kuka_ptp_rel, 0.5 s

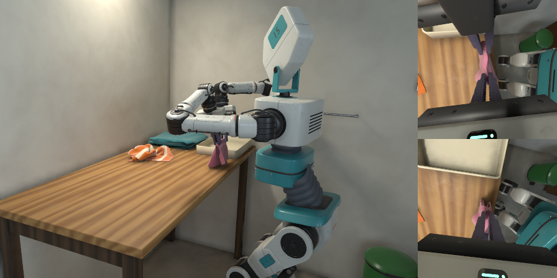R joints 110 31 -100 98 -58 86 143, 397 -81 928, -21 16 -96, -96 -21 18, 12. L joints 87 23 -70 103 -79 95 5, 383 0 931, -12 -27 -96, -96 -21 18, 8. Torso joints 263. Base. Camera -400 1242 1290, 54 -81 -23, -82 -56 4

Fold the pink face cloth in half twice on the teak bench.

R: PTP_REL {A1 -0.13, A2 1.89, A3 -0.04, A4 3.38, A5 1.41, A6 0.27, A7 1.68}
R: GRIP(6.7)
L: PTP_REL {A1 -0.71, A2 -0.30, A3 0.22, A4 2.47, A5 1.52, A6 -0.59, A7 3.11}
L: GRIP(5.0)
